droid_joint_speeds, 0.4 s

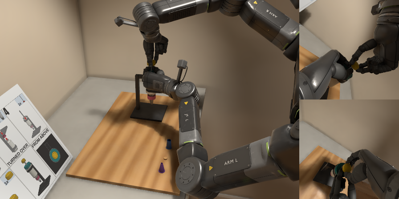R joints 127 13 -124 68 99 -103 127, 584 -195 239, 0 0 -100, 8 -100 0, 21, tips 13 28 124, 24 65 124, 7 63 124, -10 43 56, -22 42 51. L joints 53 -2 -61 88 -28 -47 151, 586 -195 210, 46 -89 -1, -89 -46 0, 0, tips 16 -41 123, 17 -53 125, 7 -46 62, -10 -44 56, -22 -42 51. Torso joints 226. Base. Camera 153 815 700, 35 -80 -49, -92 -40 -1

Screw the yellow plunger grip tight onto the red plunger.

[0.00, 0.00, 0.00, 0.00, 0.00, 0.00, 0.00, 0.94, 0.000, 0.000, 0.000, 0.000, 0.000, 0.000, 0.000, 0.000, 0.000, 0.000, 0.000, 0.000, 0.000, 0.000, 0.000, 0.00, 0.00, 0.00, 0.00, 0.00, 0.00, 0.00, 1.00, -0.008, 0.085, 0.043, -0.019, -0.090, 0.057, 0.000, 0.000, 0.000, 0.000, 0.000, 0.000, 0.000, 0.000, 0.000, 0.000, 0.000, 0.000, 0.000]
